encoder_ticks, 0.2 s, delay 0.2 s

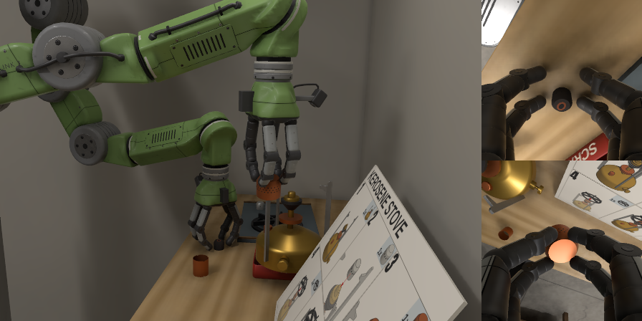R joints -6 20 73 18 124 143 -165, 602 -142 247, 0 0 -100, 42 -91 0, 10, tips 19 -11 145, 18 14 145, -18 17 146, -18 -17 146. L joints -11 1 18 86 131 132 -1, 473 124 16, 0 0 -100, 80 60 0, 34, tips 19 26 146, 18 -24 147, -18 -26 147, -18 26 146. Torso joints 804. Base. Camera 622 -833 427, -9 97 -22, 99 10 2
1979,2274,2879,2248,3457,3673,174,10,19,-11,145,18,14,145,-18,17,146,-18,-17,146,1925,2061,2252,3024,3544,3552,2039,34,19,26,146,18,-24,147,-18,-26,147,-18,26,146,804,0,0,2048

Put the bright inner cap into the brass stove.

1979,2274,2879,2248,3457,3673,174,0,17,4,138,23,-20,124,-13,-23,117,-13,21,122,1926,2051,2282,3033,3509,3603,2003,37,19,26,146,18,-25,146,-18,-28,147,-18,27,147,804,0,0,2048
